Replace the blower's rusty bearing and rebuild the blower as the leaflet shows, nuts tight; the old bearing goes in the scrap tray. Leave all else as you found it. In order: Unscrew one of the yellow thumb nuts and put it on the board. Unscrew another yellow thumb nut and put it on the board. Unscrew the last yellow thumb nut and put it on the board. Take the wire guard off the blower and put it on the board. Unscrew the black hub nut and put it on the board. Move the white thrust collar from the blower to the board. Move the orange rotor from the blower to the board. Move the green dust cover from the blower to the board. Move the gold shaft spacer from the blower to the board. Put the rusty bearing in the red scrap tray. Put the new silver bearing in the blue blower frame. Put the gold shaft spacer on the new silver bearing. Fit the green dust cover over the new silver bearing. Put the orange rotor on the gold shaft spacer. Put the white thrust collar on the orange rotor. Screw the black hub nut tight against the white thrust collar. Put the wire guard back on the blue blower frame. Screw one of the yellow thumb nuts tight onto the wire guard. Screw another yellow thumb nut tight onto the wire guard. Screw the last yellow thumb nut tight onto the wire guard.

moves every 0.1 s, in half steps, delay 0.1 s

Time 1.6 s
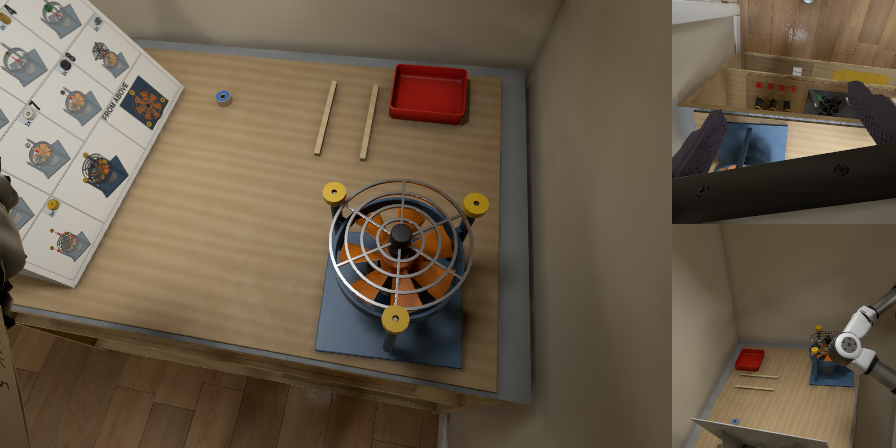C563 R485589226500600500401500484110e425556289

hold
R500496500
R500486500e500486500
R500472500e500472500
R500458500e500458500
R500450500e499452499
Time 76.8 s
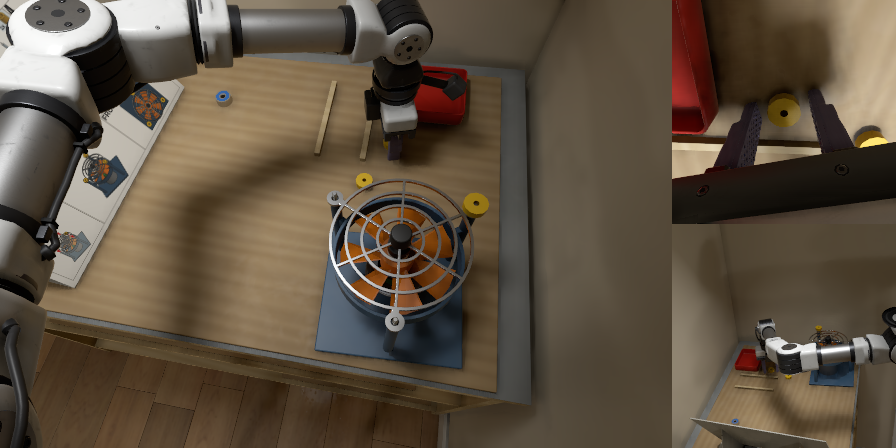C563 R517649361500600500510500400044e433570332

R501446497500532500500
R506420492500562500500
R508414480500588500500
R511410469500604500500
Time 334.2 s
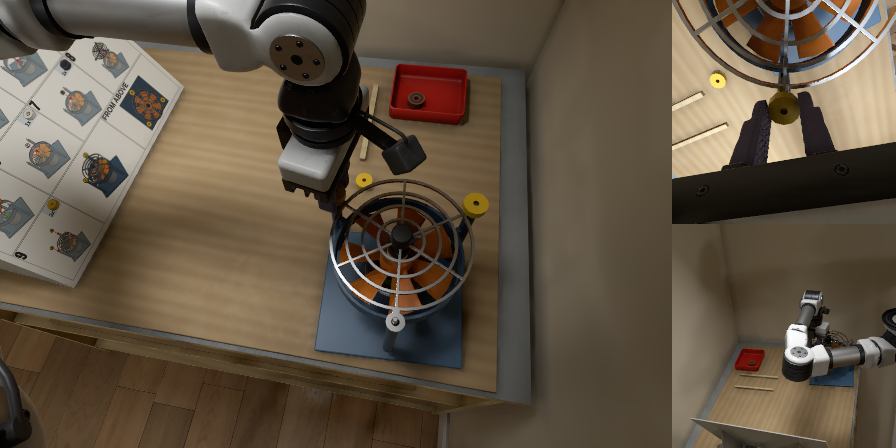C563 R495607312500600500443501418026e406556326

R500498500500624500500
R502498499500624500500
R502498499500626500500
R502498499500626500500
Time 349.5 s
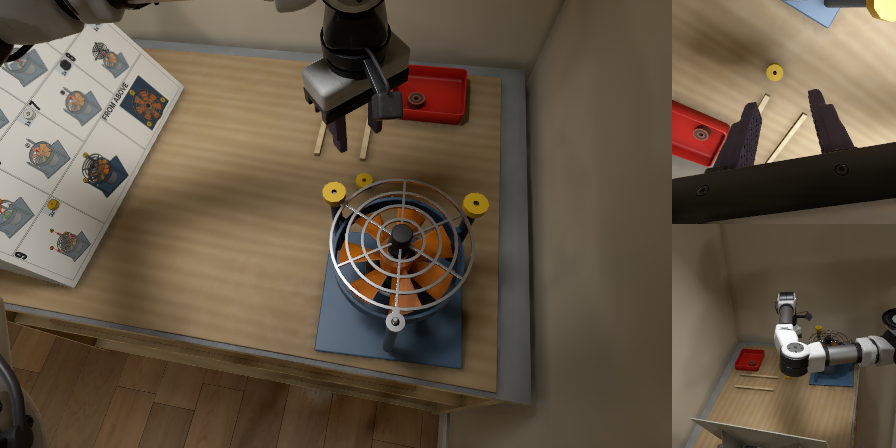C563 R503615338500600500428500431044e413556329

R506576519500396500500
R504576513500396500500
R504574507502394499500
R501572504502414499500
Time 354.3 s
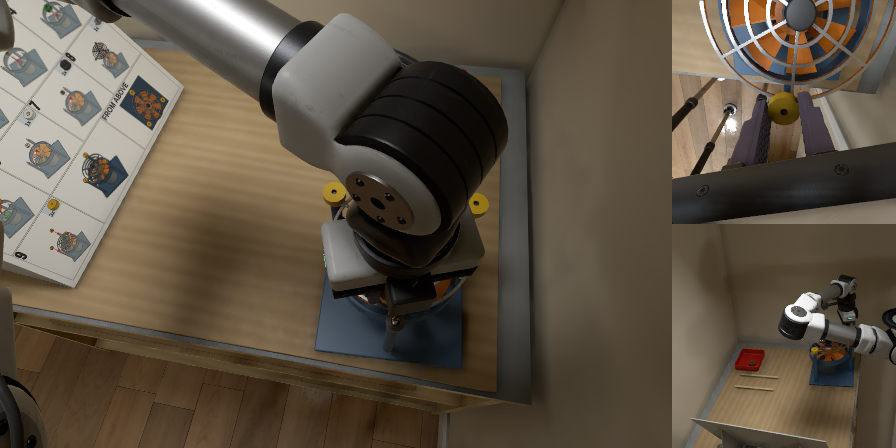C563 R510603277499600501597500522026e437536328

R501506489
hold
hold
hold
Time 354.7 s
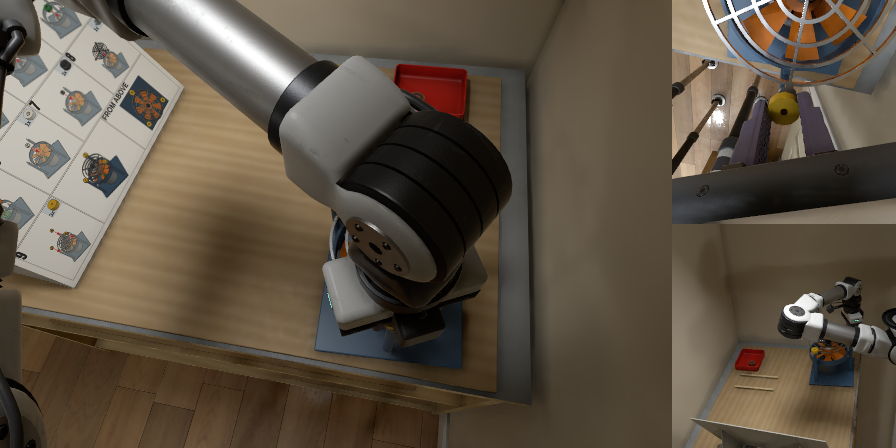C563 R510604275500600500596500527026e437536328

R502502499
R504504499
R506508498
R504512499
R500514500
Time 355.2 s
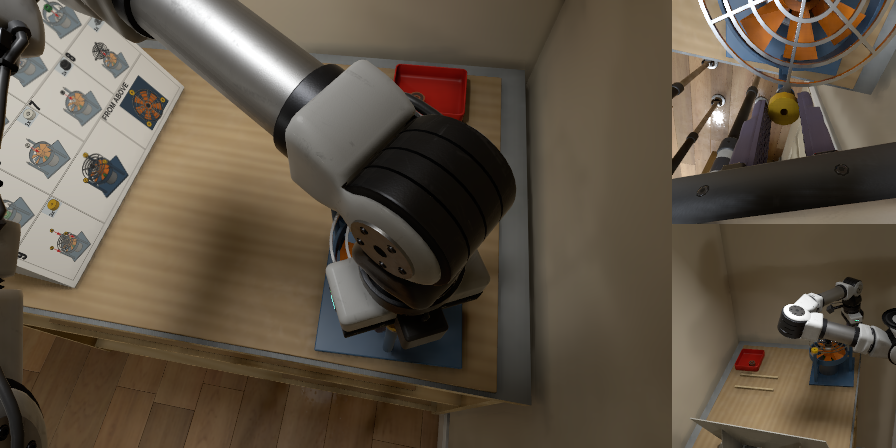C563 R511605274500600500596500527026e439537328

R500512500
R500512500
R500508500
hold
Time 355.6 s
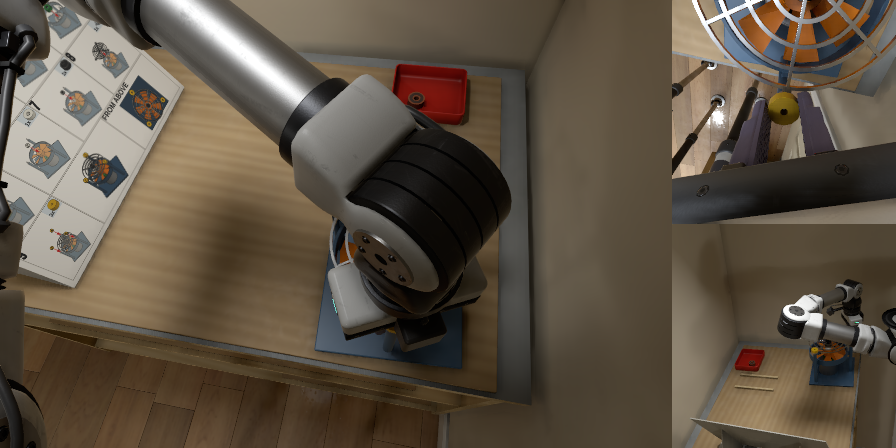C563 R511607274500600500596500527026e439537328

hold
R502504499500548500500
R502506499500596500500
R502506499500622500500e510542509
R502506499500624500500
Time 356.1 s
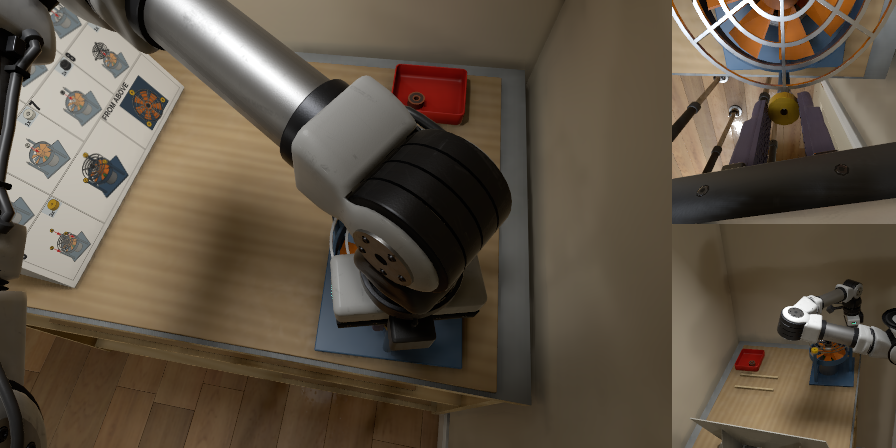C563 R511607274499600500599501486026e440542330

R502506499500626500500
R502506499500626500500
R502506499500626500500e507542508
R503504501500626500500
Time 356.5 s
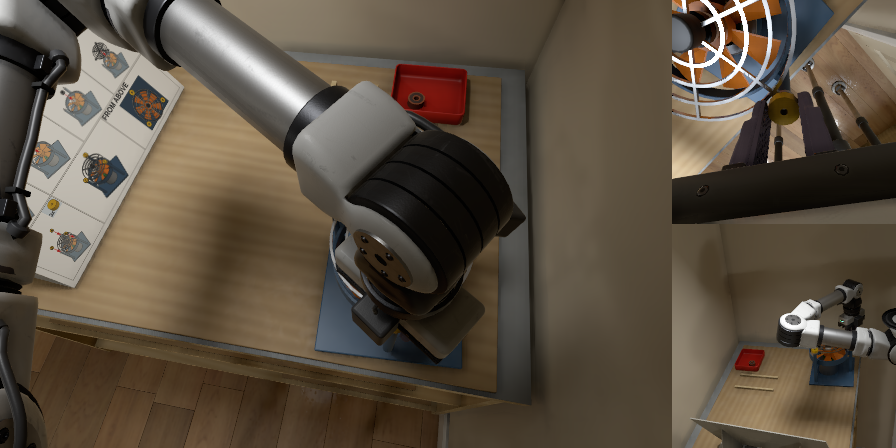C563 R511607274499600500554501416026e441549331

R503504501500626500500
R503504501500626500500
R503504501500626500500e506538504
R503504501500624500500
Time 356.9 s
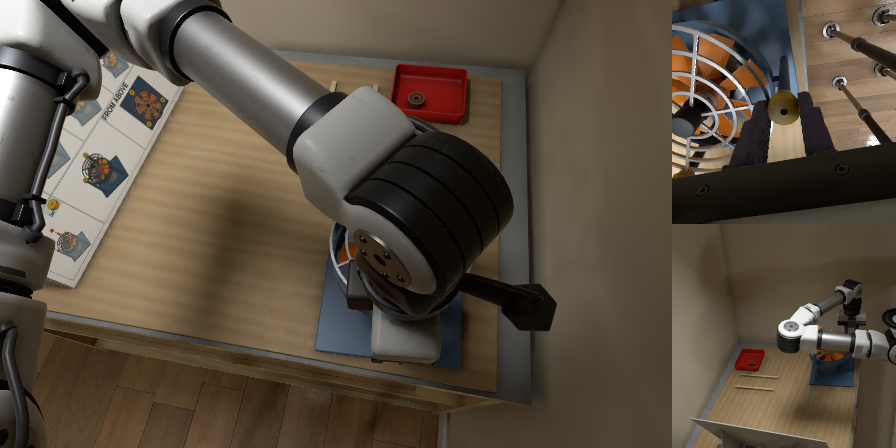C563 R511607274500600501460500409026e442555332

R503504501500624500500
R503504501500626500500
R503504501500626500500
R503504501500626500500e502504499
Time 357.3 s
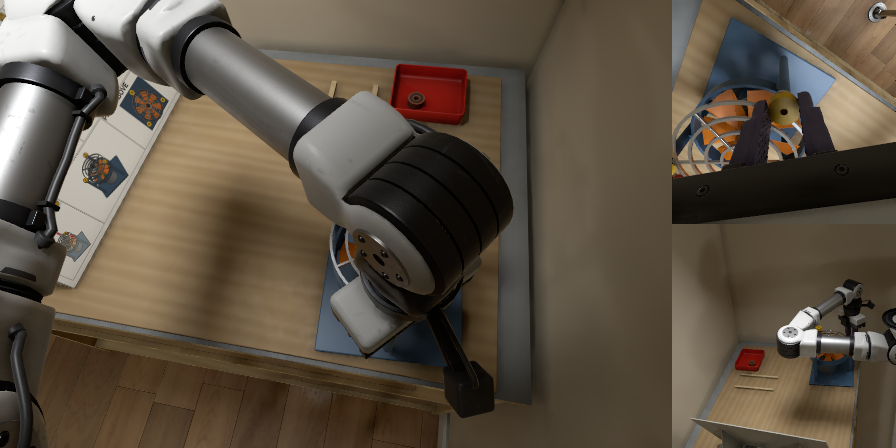C563 R511607274500600500408500461026e443560332

R503504501500624500500e496494501
R503504501500624500500
R503504501500626500500
R503504501500626500500e501514502
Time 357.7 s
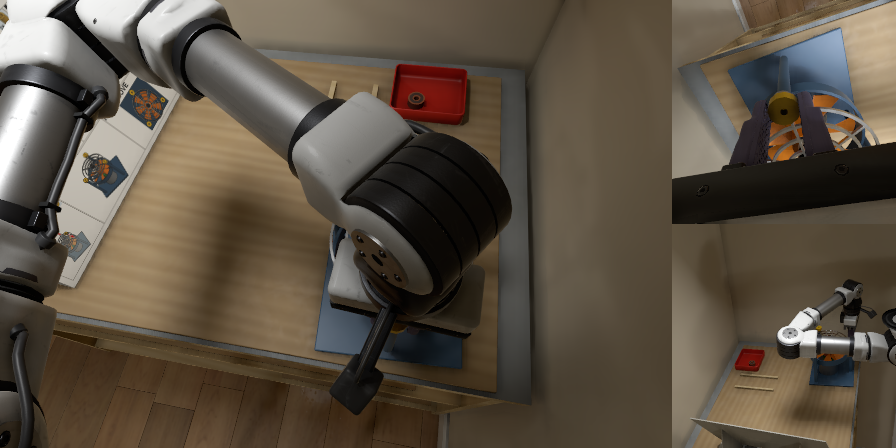C563 R511607274500600500411500545026e443561332

R504504501500626500500e496486501
R504504501500624500500
R504504501500626500500
R504504501500618500514
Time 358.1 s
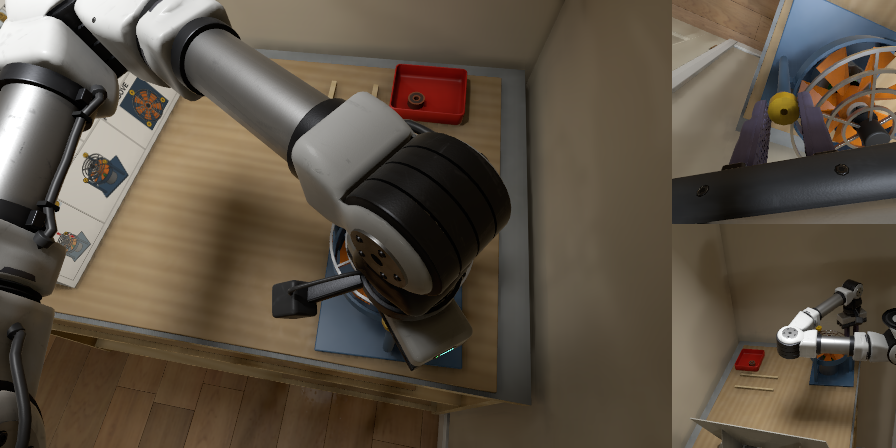C563 R511607274500600500487500599026e442561332

R504504501500578500509
hold
R502502499500506500500
hold
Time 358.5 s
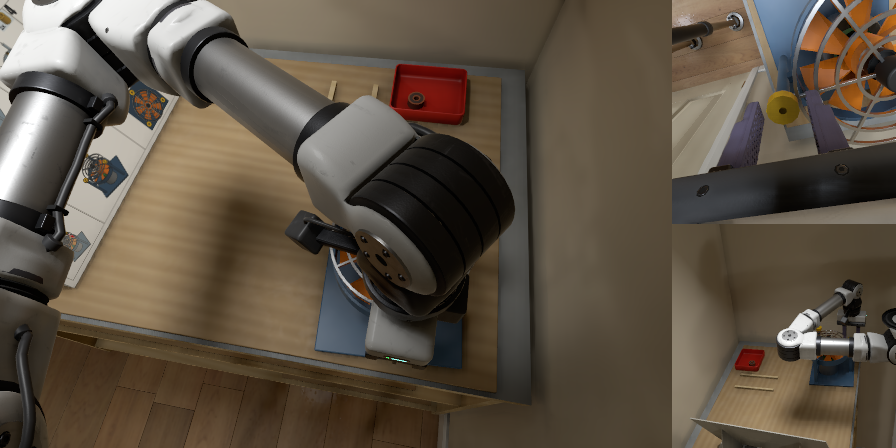C563 R511608274500600500521500598035e443563332

hold
R498500501500492500500
R500500500500452500500
R500500500500408500500
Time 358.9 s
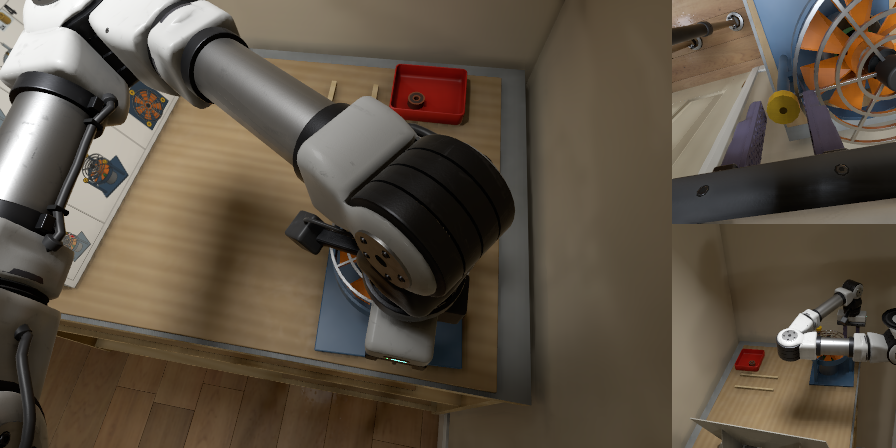C563 R511608274500600500517500599035e443562332

R500500500500382500500
R501500502500376500500
R500500500500374500500
R500500500500374500500
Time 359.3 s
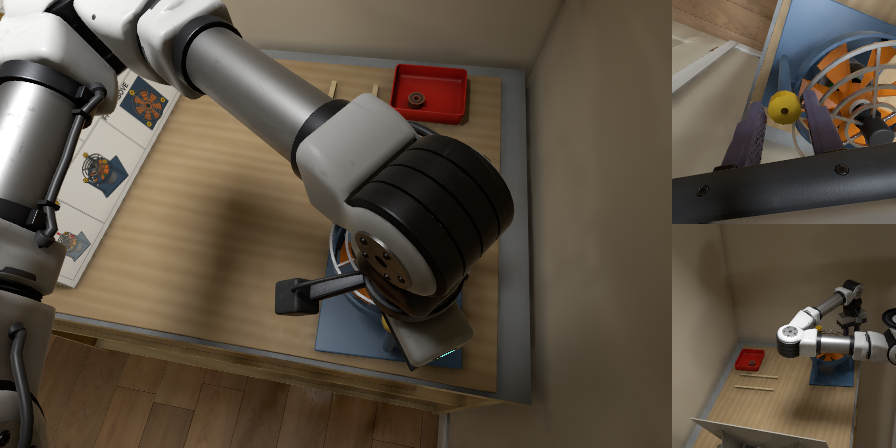C563 R511608275500600500440500580035e442556332

R500500500500376500500e497476497
R500500500499376498500
R500500500499376498500
R497500499500376500500
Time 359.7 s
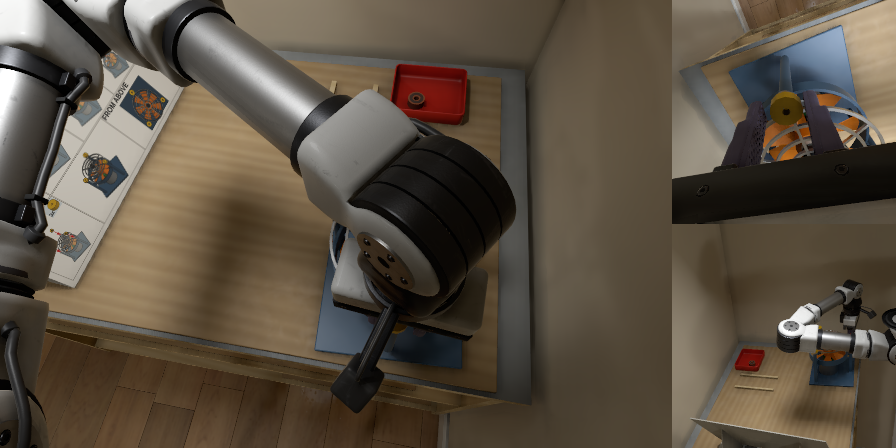C563 R511608275501600500400501506035e441550331

R497500499500374500500
R500500500500374500500
R500500500500376500500
R500500500500376500500e497468492
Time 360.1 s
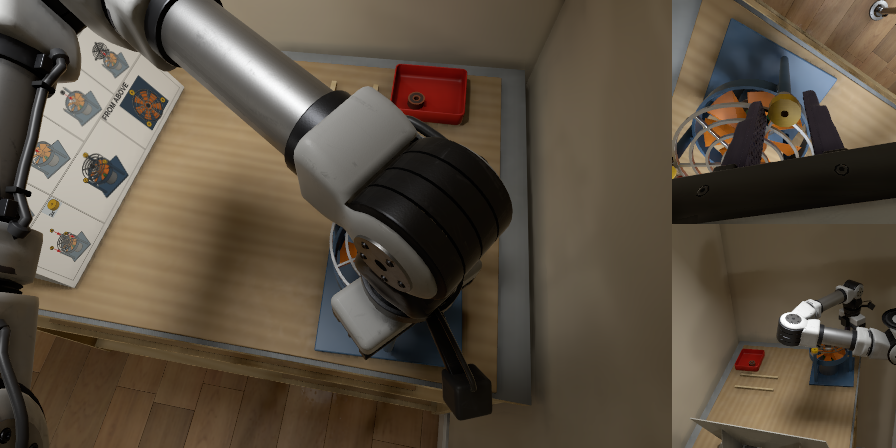C563 R511608274500600501432501427035e440542330

R500500500499376498500
R500500500499376498500
R500498500500376500500e497468491
R500498500500376500500e500498500
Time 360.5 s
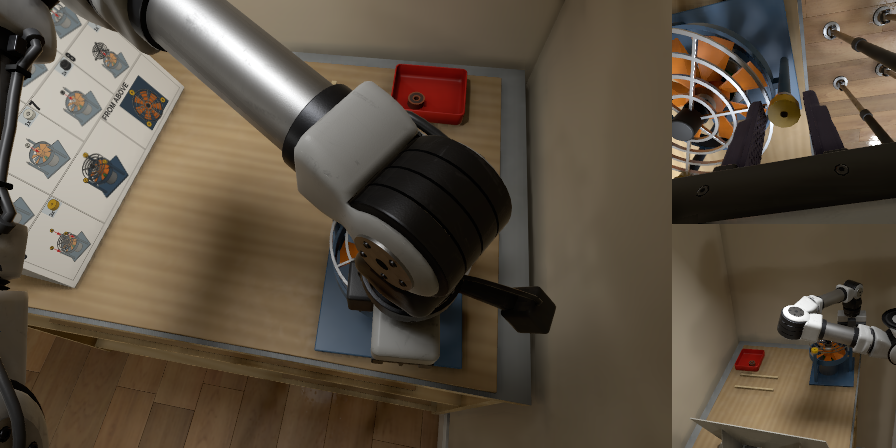C563 R511608274500600501512501401035e439536328

R500500500500374500500
R500502500500374500500e501504502
R500500500500376500500e500504500
R502500499500376500500e501494497
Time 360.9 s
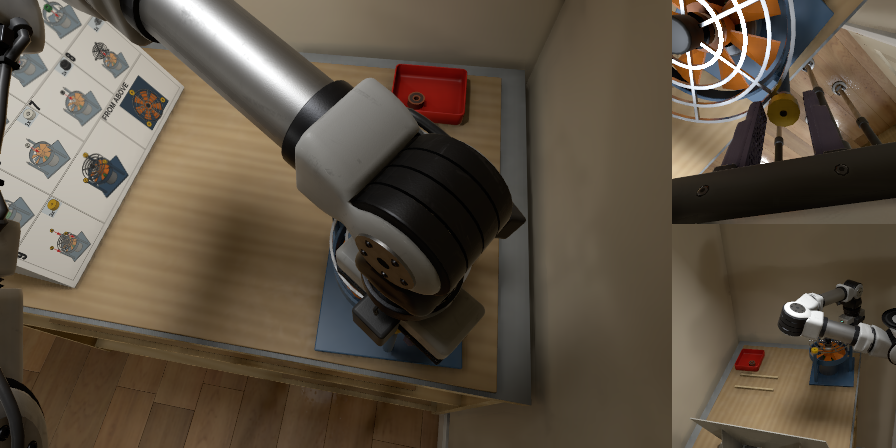C563 R511608274499600500584501446035e439536328

R500500500500376500500e500500500
R500500500500384500465e501504502
R499500498500424500500
R500500500500468500500
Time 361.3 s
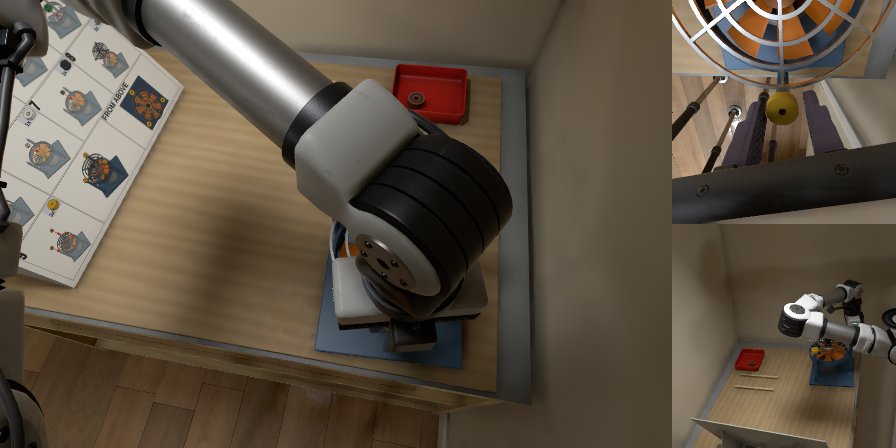C563 R511608274500600500597500524034e439536328

hold
R502500499500500500500
hold
hold
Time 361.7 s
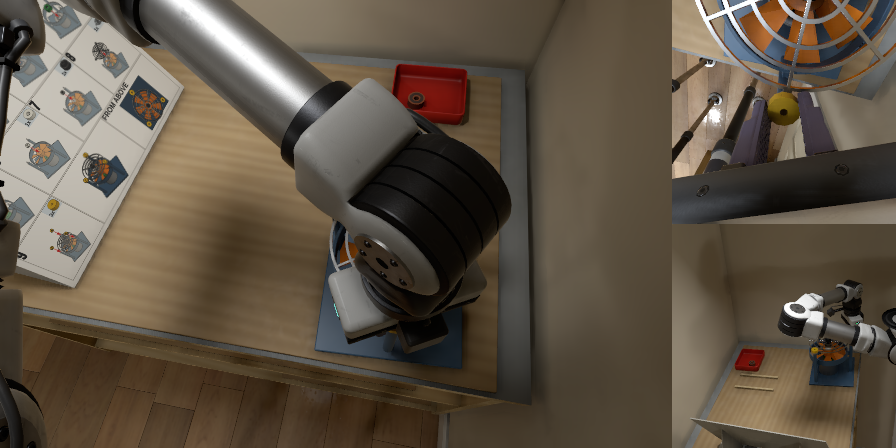C563 R511608274499600500595501531026e439535328

R502500499500550500500
R502500499500598500500
R502500499500624500500e504546513
R502500499500626500500
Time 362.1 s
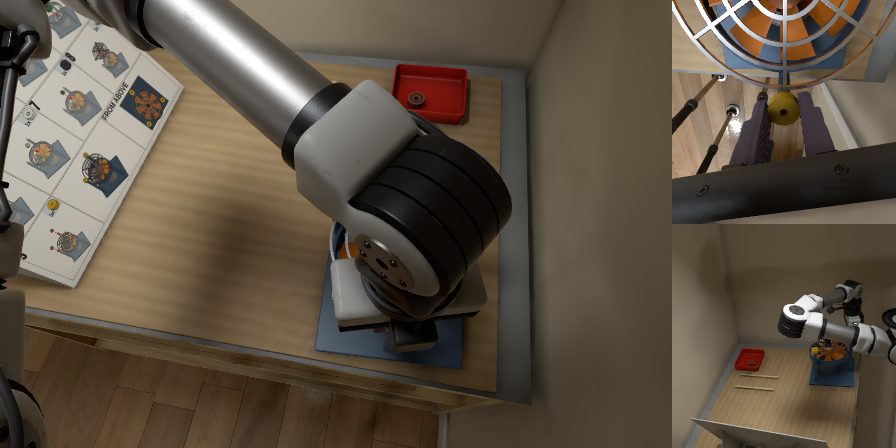C563 R511608274499600500599501489026e440540329

R502500499500626500500
R502500499500626500500
R504500501500626500500
R504500501500628500500e507542508
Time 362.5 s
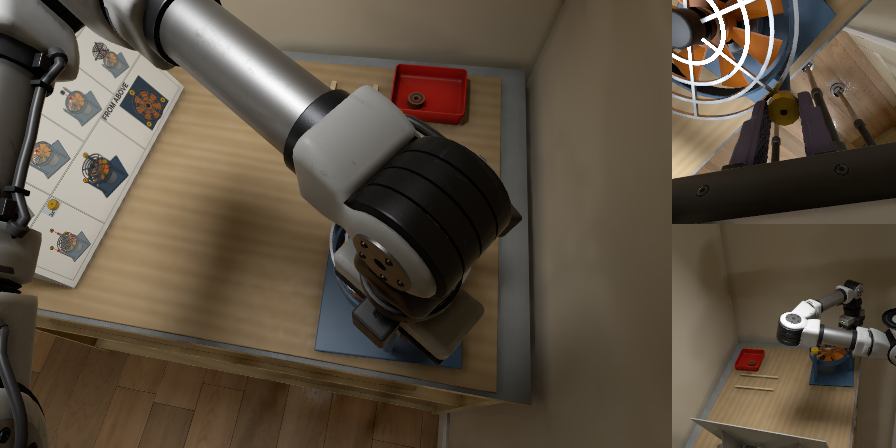C563 R511608274499600501556501417026e441547331

R504500501500628500500
R504500499500626500500
R504500499497626499500
R504500499497626499500
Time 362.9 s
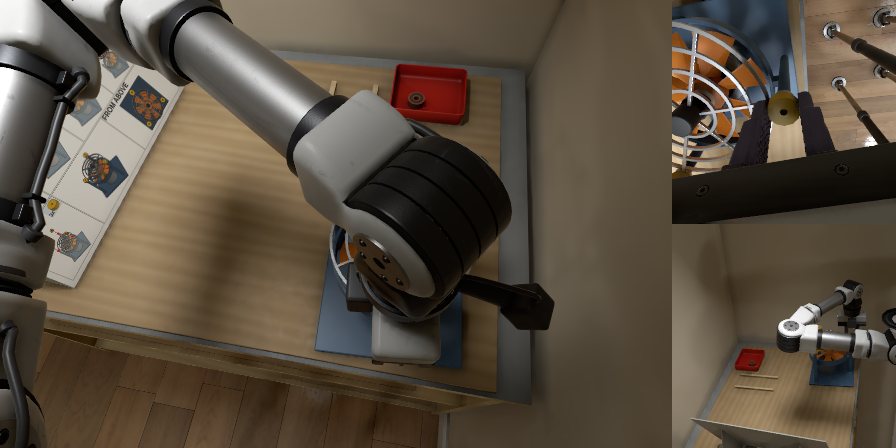C563 R511608275500600501472501404026e442554332

R504500499500626500500
R504498499500626500500e511530501
R504498499498628501500
R504498499498628501500
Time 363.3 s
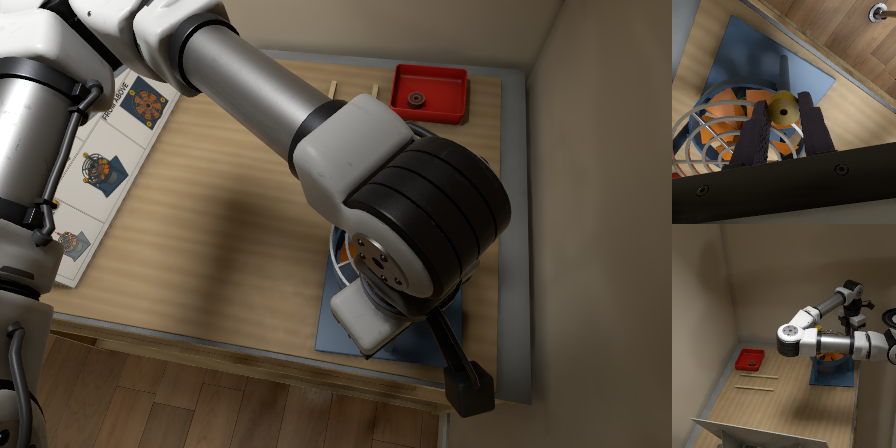C563 R511608275500600501409501459026e443560332

R504498499498626501500e500492500
R502498499500626500500
R502498499500626500500
R502498499500626500500
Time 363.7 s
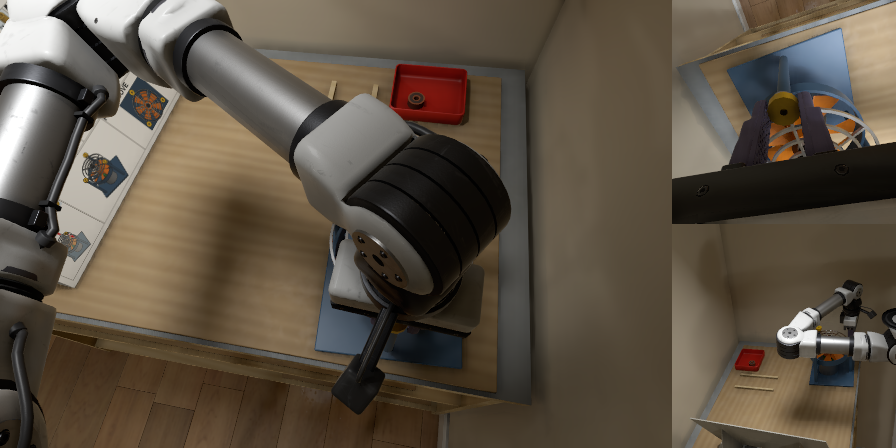C563 R511608275500600500416500554026e442561332

R502498499500626500500e500492500
R502498499500628500500e499480498
R502498499500626500500
R502498499500618500514
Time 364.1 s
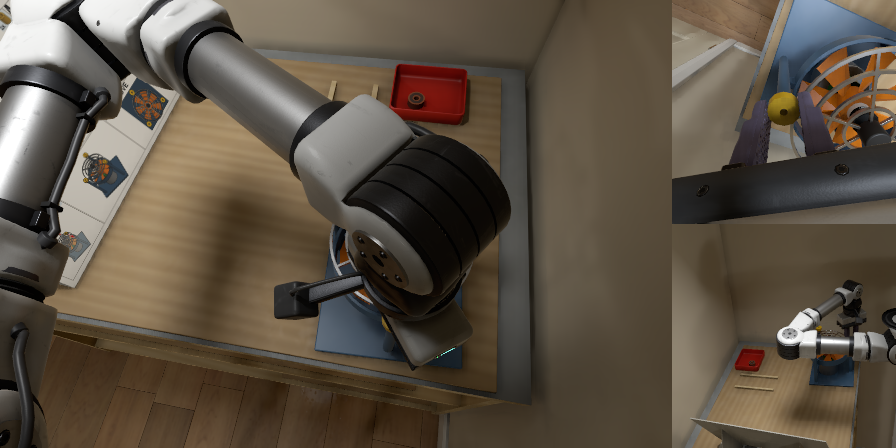C563 R511608274500600500477500597026e442560332

R502498499500576500509
R502498499500532500500
hold
hold
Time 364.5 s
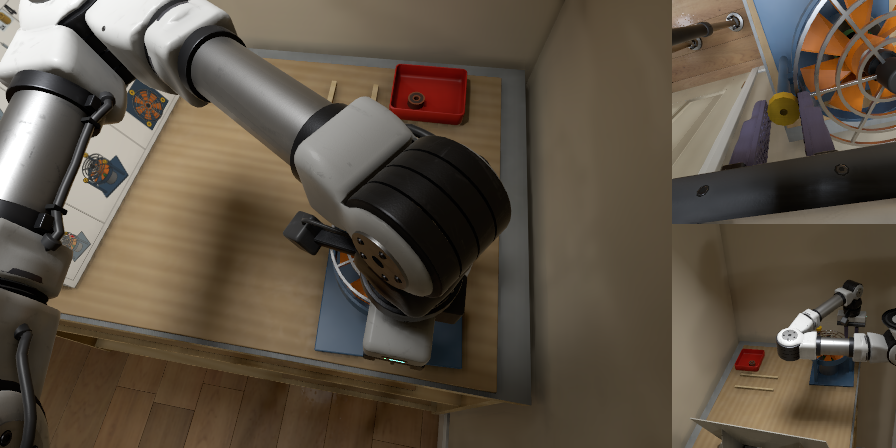C563 R511608274500600500522500598039e443562332

hold
R498502501500492500500
R498500501500450500500
R500500500500404500500
